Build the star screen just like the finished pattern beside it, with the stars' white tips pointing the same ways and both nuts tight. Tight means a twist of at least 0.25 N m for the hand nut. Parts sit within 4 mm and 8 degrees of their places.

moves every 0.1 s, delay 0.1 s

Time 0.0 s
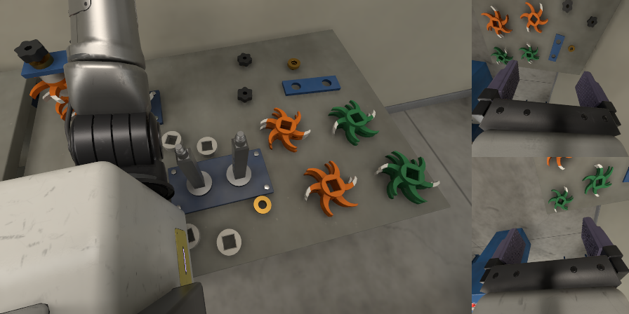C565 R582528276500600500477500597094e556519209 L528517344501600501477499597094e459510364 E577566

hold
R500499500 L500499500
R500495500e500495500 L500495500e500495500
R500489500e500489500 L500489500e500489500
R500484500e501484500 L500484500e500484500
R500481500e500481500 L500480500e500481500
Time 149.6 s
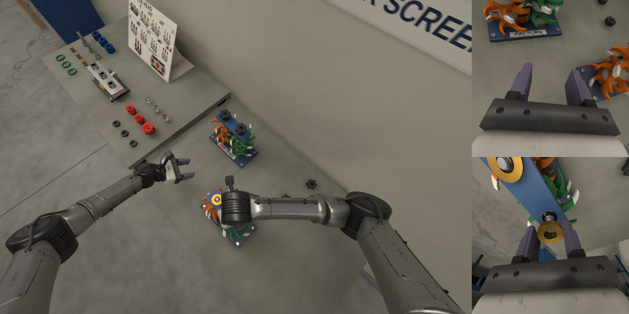C565 R500675272501600500593499537039e582637268 L454703327583546532537498407055e389633254 E500566

R500514501
R500511500
R500509500
R500509500
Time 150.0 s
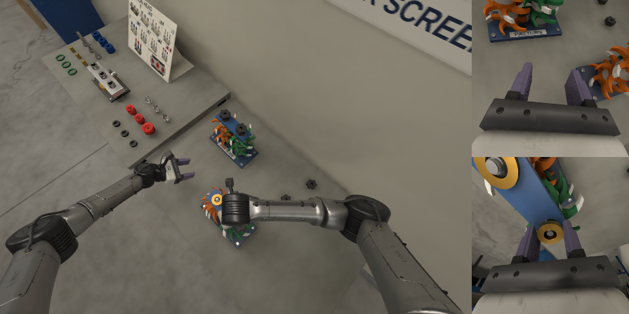C565 R500681272501600500593499537039e582639267 L454703327583546532537498407055e389633254 E500566

R500508501
R500507501
R500504501
hold
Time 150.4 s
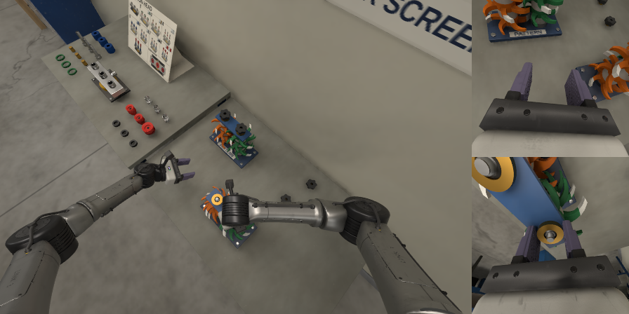C565 R500684272501600500593499537039e582639266 L454703327583546532537498407055e389633254 E500566

hold
R500500500
hold
hold
hold
R500500500500500500519
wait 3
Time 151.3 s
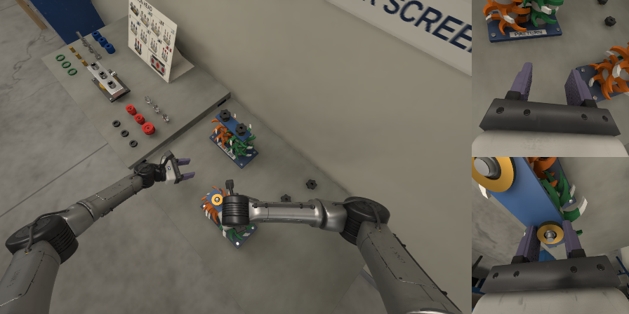C565 R500684272501600500593499537041e582640266 L454703327583546532537498407055e389633254 E500566

hold
hold
R500496501
R500486501
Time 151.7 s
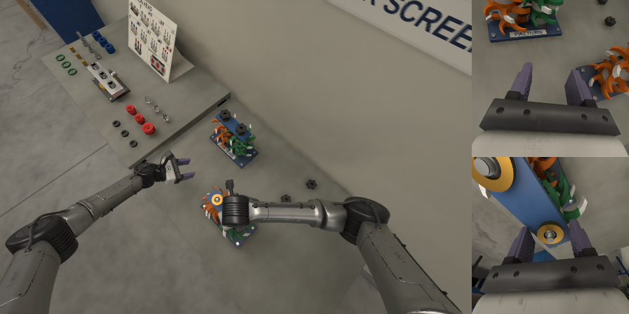C565 R500684272501600500593499537058e582640266 L454703327583546532537498407055e389633254 E500566

R507480504500501500500
R524482511500504500500
R538491518500506500500
R543502520500507500500
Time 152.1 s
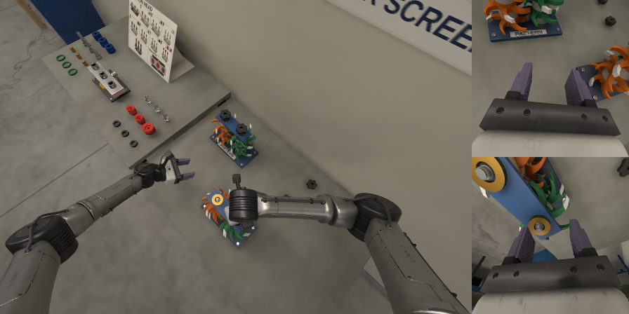C565 R507677275501600500594499533058e587636267 L454703327583546532537498407055e389633254 E500566

R541513519500507500500
R537524518500507500500
R534532517500507500500
R532535516500507500500
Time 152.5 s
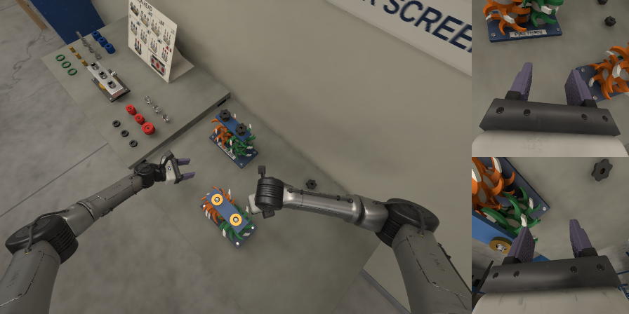C565 R525684284500600500597499523058e603632263 L454703327583546532537498407055e389633254 E500566

R532535515500507500500
R532535515500507500500
R531535515500507500500
R532535515501507500500
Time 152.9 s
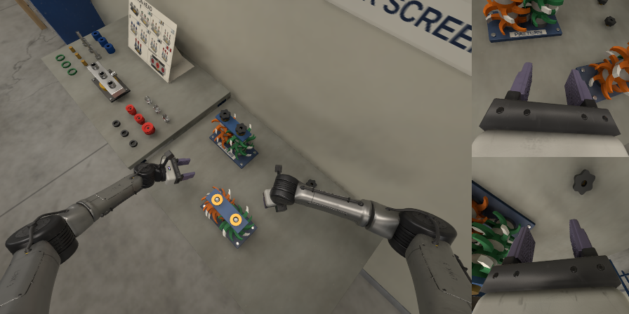C565 R539700290500600499599500512058e610632256 L454703327583546532537498407055e389633254 E500566

R531534515501507500500
R530532514500507500500
R525528513500506500500
R518521509501504500500
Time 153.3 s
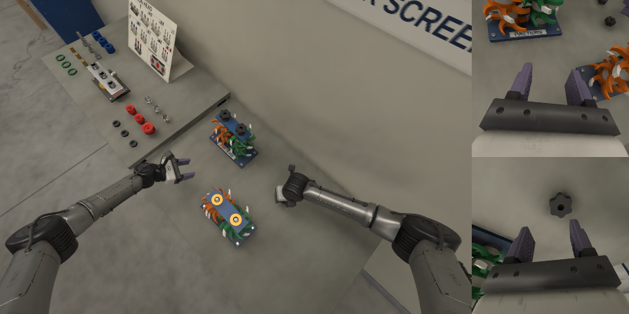C565 R552715297500600500600500502058e612633253 L454703327583546532537498407055e389633254 E500566

R511513505501502500500
R505505502500501500500
hold
hold
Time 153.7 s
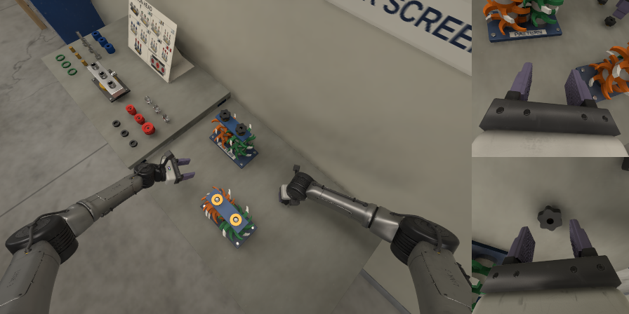C565 R557720299500600500600500499058e611634252 L454703327583546532537498407055e389633254 E500566

R500500500
hold
R500506500
R500513500
R500518499
